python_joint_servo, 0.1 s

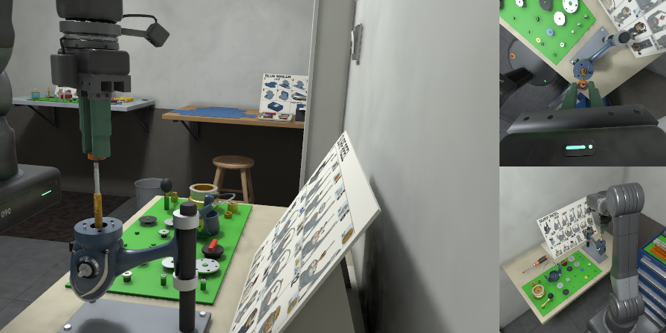R joints 25 32 83 0 65 -76, 476 -270 255, 0 0 -100, 78 -63 0, 21. Torso joints 471. Base. Camera 747 -768 373, -13 96 -25, 99 15 5
arm.servo_j([0.443, 0.556, 1.451, -0.002, 1.133, -1.330])
arm.gripper.move(0.021)
torso.move(0.471)
base.move(0.000, 0.000, 0.000)

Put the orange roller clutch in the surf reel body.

arm.servo_j([0.445, 0.570, 1.462, -0.002, 1.109, -1.332])
arm.gripper.move(0.015)
